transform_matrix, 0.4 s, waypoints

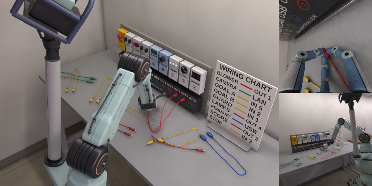R 512 387 14, 50 62 -61, -38 -48 -79, 14, tips 0 -16 146, 13 4 145, -14 4 145. Base. Camera -272 -687 1044, 45 67 -59, 83 -56 -1
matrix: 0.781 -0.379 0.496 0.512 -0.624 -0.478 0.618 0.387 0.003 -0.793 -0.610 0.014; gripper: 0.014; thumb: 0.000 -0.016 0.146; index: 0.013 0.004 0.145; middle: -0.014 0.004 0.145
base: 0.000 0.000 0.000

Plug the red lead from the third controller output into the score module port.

matrix: 0.781 -0.383 0.494 0.512 -0.625 -0.480 0.616 0.388 0.001 -0.790 -0.614 0.010; gripper: 0.000; thumb: 0.000 -0.003 0.140; index: -0.003 -0.001 0.136; middle: 0.003 -0.001 0.137
